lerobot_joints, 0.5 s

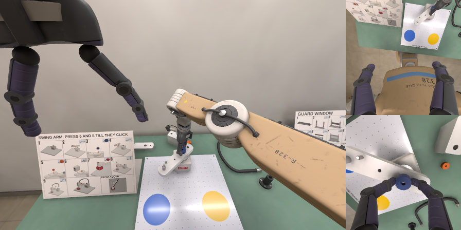R joints 89 -11 -127 21 -73 33 165, 515 -162 136, 0 0 -100, 80 -60 0, 29, tips 0 -23 145, 0 23 146. L joints 170 -7 -125 81 -61 85 -95, 277 66 545, 0 0 -100, 0 -100 0, 126, tips 0 75 146, 0 -74 147. Torso joints 576. Base. Camera 104 -19 662, 79 -18 -58, -22 -98 0
{"right_j1.pos": 88.9, "right_j2.pos": -10.9, "right_j3.pos": -127.2, "right_j4.pos": 21.3, "right_j5.pos": -73.0, "right_j6.pos": 33.1, "right_j7.pos": 164.6, "right_grip.pos": 23, "right_thumb_x.pos": 0.0, "right_thumb_y.pos": -22.7, "right_thumb_z.pos": 145.2, "right_index_x.pos": 0.0, "right_index_y.pos": 22.6, "right_index_z.pos": 146.2, "left_j1.pos": 170.4, "left_j2.pos": -6.8, "left_j3.pos": -124.5, "left_j4.pos": 81.3, "left_j5.pos": -60.9, "left_j6.pos": 84.8, "left_j7.pos": -95.2, "left_grip.pos": 100, "left_thumb_x.pos": 0.0, "left_thumb_y.pos": 74.6, "left_thumb_z.pos": 146.0, "left_index_x.pos": 0.0, "left_index_y.pos": -74.0, "left_index_z.pos": 146.6, "t1.pos": 576.0, "forward.pos": 0.0, "left.pos": 0.0, "turn_left.pos": 0.0}

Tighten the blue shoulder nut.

{"right_j1.pos": 95.2, "right_j2.pos": -5.5, "right_j3.pos": -132.4, "right_j4.pos": 40.4, "right_j5.pos": -62.7, "right_j6.pos": 34.4, "right_j7.pos": 124.0, "right_grip.pos": 38, "right_thumb_x.pos": 0.0, "right_thumb_y.pos": -33.4, "right_thumb_z.pos": 145.4, "right_index_x.pos": 0.0, "right_index_y.pos": 32.1, "right_index_z.pos": 146.4, "left_j1.pos": 170.4, "left_j2.pos": -6.8, "left_j3.pos": -124.6, "left_j4.pos": 81.2, "left_j5.pos": -60.9, "left_j6.pos": 84.8, "left_j7.pos": -95.2, "left_grip.pos": 100, "left_thumb_x.pos": 0.0, "left_thumb_y.pos": 74.6, "left_thumb_z.pos": 146.0, "left_index_x.pos": 0.0, "left_index_y.pos": -74.0, "left_index_z.pos": 146.6, "t1.pos": 576.1, "forward.pos": 0.0, "left.pos": 0.0, "turn_left.pos": 0.0}
